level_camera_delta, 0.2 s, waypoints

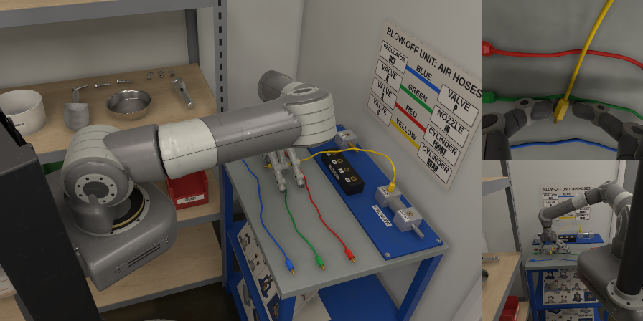R 109 864 1004, 2 100 -6, 39 -6 -92, 25, tips 0 -25 158, 30 125 157, 0 23 160, -30 125 157. Base. Camera 870, 1 64 77, 100 -1 0

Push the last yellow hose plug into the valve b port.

R501503500500498500501t500500500i500500500m500499500r500500500
